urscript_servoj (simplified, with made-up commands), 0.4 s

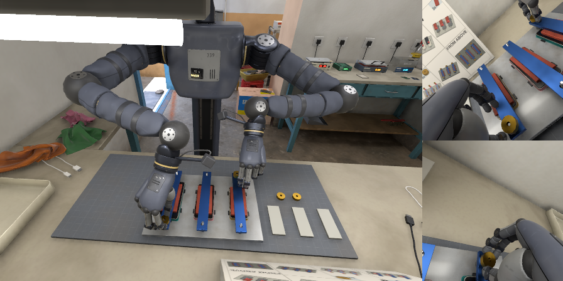R joints 82 20 -97 88 45 -83 97, 616 -68 62, 0 0 -100, 92 -39 0, 15, tips 13 31 124, 27 60 125, 7 60 125, -10 43 56, -22 42 51. L joints 62 53 -81 131 31 -79 74, 459 151 64, 3 -1 -100, -99 10 -3, 40, tips 15 -20 124, 23 -74 125, 6 -74 125, -10 -40 66, -22 -39 59. Torso joints 656. Base. Camera 899 58 533, -80 -2 -60, -4 100 2
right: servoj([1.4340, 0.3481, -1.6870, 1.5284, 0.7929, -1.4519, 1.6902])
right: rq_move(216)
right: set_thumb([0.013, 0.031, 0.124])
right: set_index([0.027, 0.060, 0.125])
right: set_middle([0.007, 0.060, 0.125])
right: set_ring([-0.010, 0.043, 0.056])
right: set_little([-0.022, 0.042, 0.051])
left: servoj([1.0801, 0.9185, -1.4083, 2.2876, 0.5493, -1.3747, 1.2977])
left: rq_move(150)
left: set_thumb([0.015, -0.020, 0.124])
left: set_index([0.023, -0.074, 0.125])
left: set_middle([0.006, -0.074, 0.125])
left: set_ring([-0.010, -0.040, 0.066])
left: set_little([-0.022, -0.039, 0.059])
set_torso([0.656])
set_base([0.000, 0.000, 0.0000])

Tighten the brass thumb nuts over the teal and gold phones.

right: servoj([1.4348, 0.3305, -1.6826, 1.5141, 0.7969, -1.4725, 1.7067])
right: rq_move(254)
right: set_thumb([0.025, 0.067, 0.106])
right: set_index([0.020, 0.040, 0.116])
right: set_middle([0.005, 0.043, 0.116])
right: set_ring([-0.010, 0.043, 0.055])
right: set_little([-0.021, 0.041, 0.052])
left: servoj([1.0966, 0.8694, -1.4327, 2.3156, 0.5670, -1.4420, 1.3449])
left: rq_move(149)
left: set_ring([-0.010, -0.040, 0.065])
left: set_little([-0.021, -0.039, 0.059])
set_torso([0.655])
set_base([0.000, 0.000, 0.0005])
